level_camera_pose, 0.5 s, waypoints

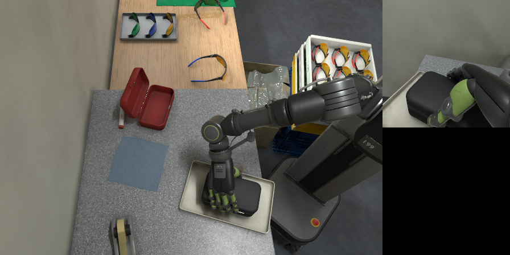R 176 842 250, 48 86 -16, -26 -3 -97, 83, tips 16 -6 111, 25 100 110, 7 101 114, -11 108 106, -32 109 82. Camera 916, 4 87 49, 100 -5 0
R544710312548586484474497403083t500500500i500500500m500500500r500500500l500500500

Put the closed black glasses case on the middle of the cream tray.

R544712312547587483474496404076t500503500i500499501m500497501r500498501
